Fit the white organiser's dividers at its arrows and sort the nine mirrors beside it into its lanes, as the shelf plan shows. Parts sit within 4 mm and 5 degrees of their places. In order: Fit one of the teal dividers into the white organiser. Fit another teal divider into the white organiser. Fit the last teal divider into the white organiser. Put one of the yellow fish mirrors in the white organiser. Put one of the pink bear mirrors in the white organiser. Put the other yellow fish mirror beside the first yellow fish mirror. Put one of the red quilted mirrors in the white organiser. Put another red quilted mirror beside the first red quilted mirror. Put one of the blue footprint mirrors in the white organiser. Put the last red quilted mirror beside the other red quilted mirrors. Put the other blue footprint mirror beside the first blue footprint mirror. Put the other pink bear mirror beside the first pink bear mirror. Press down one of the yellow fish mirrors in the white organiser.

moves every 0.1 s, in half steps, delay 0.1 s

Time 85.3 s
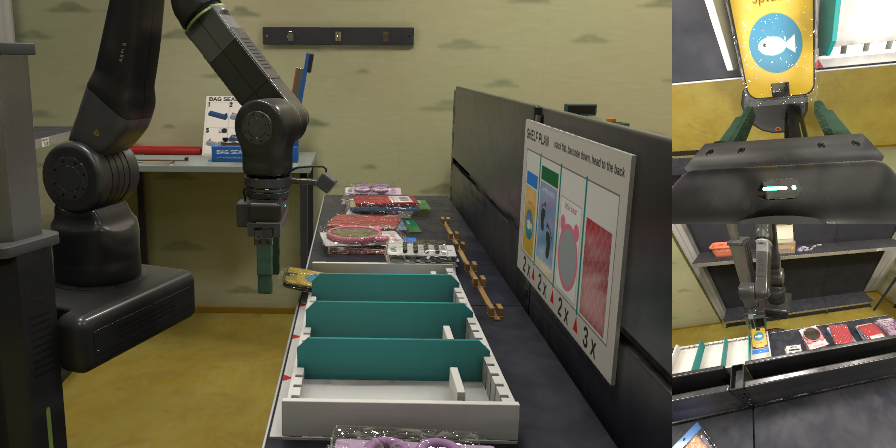C512 R477578516500600501498501400086e435442546

hold
R498500502500500500495
hold
hold
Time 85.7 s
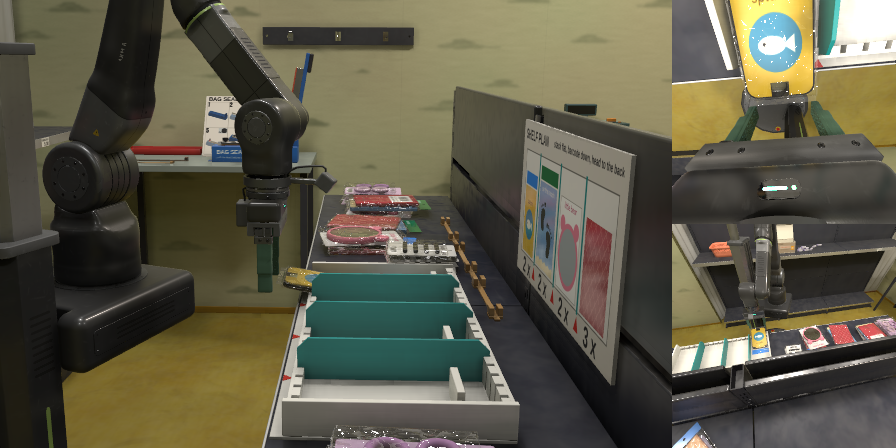C512 R477578516499600501498501400076e435442546

R500498502500500500495
hold
R500498502498500500495
hold
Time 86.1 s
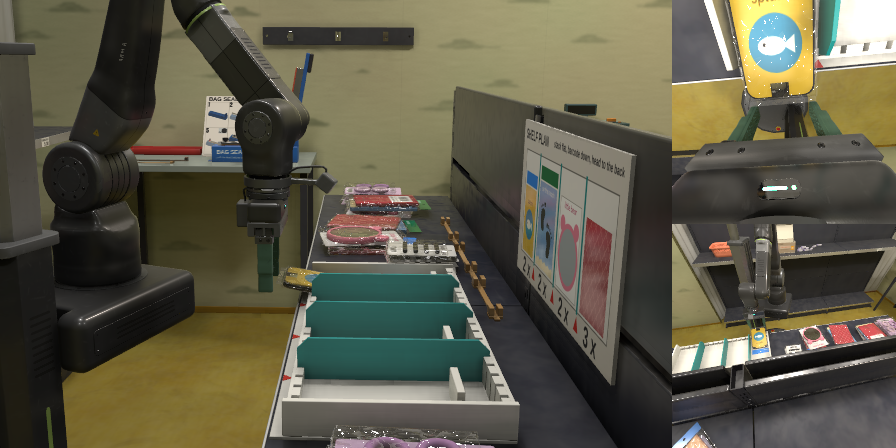C512 R477578516499600501498501400066e435442547

R498500502500500500495
hold
R498500500500500500495
hold
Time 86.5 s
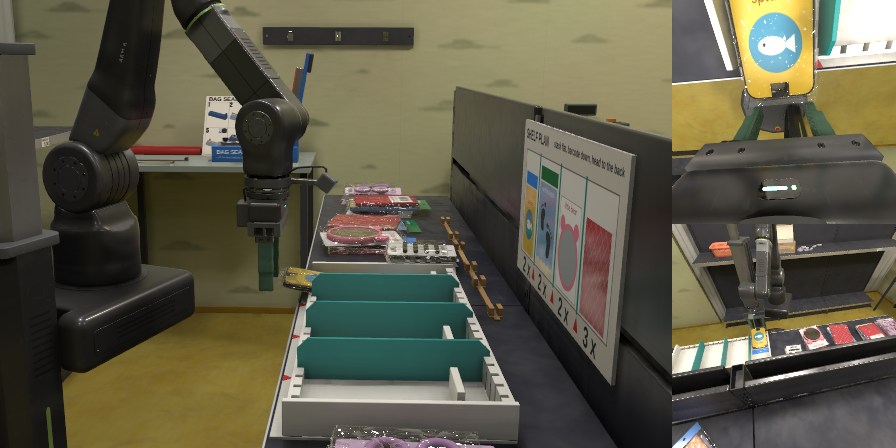C512 R477578516499600500498500400056e435442547

R498498502500500500495
hold
hold
R500500502500500500495
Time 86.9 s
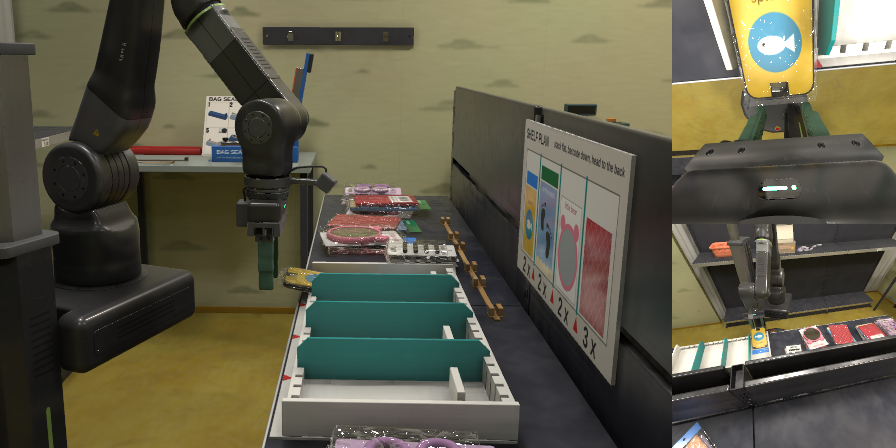C512 R477578516499600500498500400051e435442547

hold
R500500502500500500495
R498498502
R498498502500500500495
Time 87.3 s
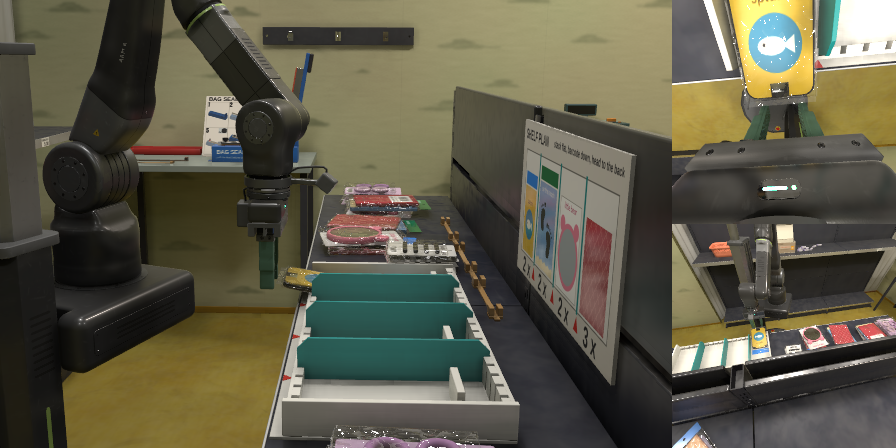C512 R477578516499600501498501400041e435442547

hold
hold
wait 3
R504498500
R510498501
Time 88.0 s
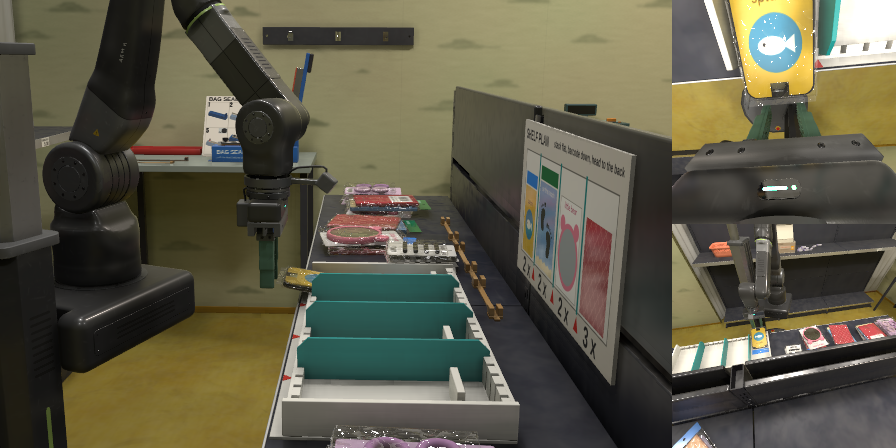C512 R477578516499600501498501400036e436442547

R516500501
R518500501
R518500501
R518500499
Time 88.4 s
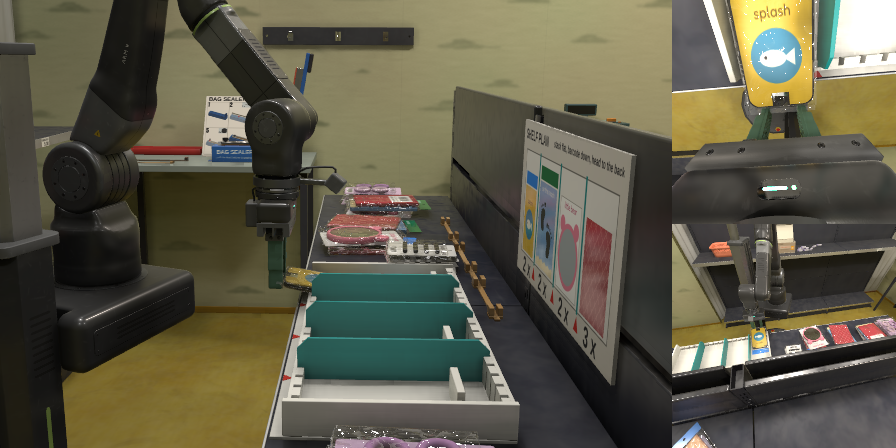C512 R481578515499600501498501400036e438443546

R520500499
R520500501
R520500503
R518498503
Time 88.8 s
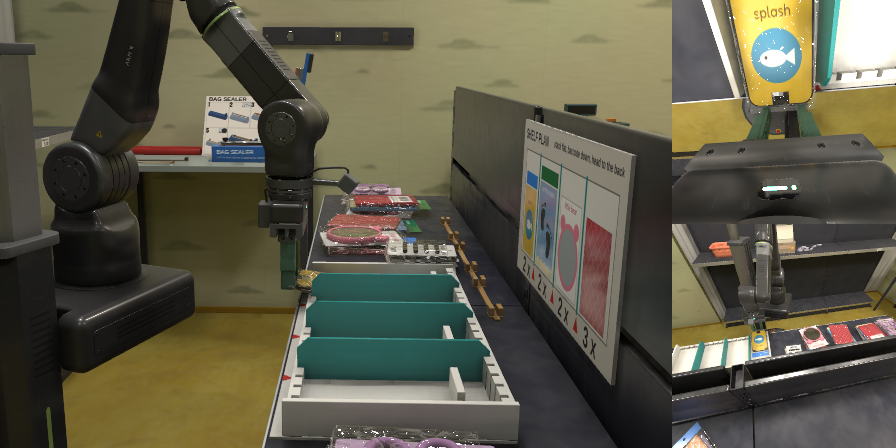C512 R486578515499600501498501400036e441445546

R516498501
R512500499
R506500500
hold
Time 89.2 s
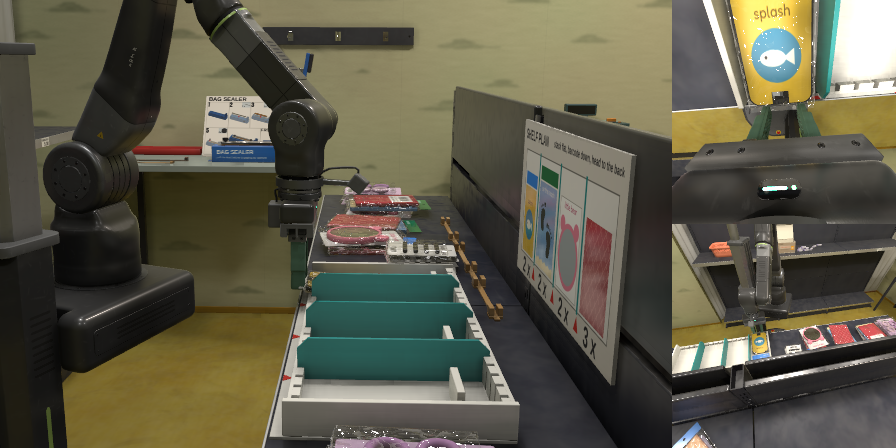C512 R489578515499600501498501400036e442445546

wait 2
R500500500
R504500502
R508500503
R508500503
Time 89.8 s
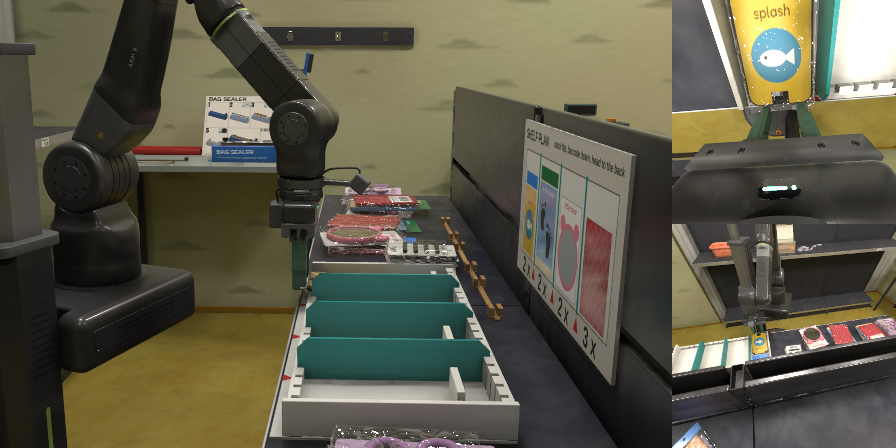C512 R489578515499600501498501400036e443446546

R508498501
R508498501
R508498501
R508500503
